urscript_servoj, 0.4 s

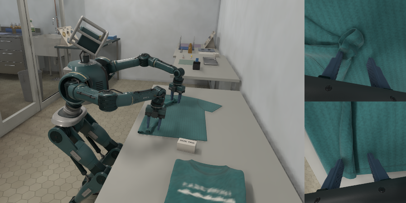R joints 95 39 -97 89 99 -91 -40, 486 -191 829, -11 0 -99, 99 1 -11, 50. L joints 104 28 -115 62 109 -85 -91, 581 237 835, -6 5 -100, 85 -51 -8, 50. Torso joints 255. Base. Camera 652 -1398 1468, -13 92 -37, 99 16 3
servoj([1.6658, 0.6776, -1.6902, 1.5618, 1.7318, -1.5872, -0.7058]) # right
rq_move(140) # right
servoj([1.8072, 0.4826, -2.0025, 1.0761, 1.8965, -1.4780, -1.5934]) # left
rq_move(138) # left
set_torso([0.255])
set_base([0.000, 0.000, 0.0000])

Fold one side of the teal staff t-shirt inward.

servoj([1.6608, 0.6983, -1.6936, 1.6132, 1.6656, -1.5303, -0.6732]) # right
servoj([1.7919, 0.5151, -1.9751, 1.1079, 1.8734, -1.3781, -1.5895]) # left
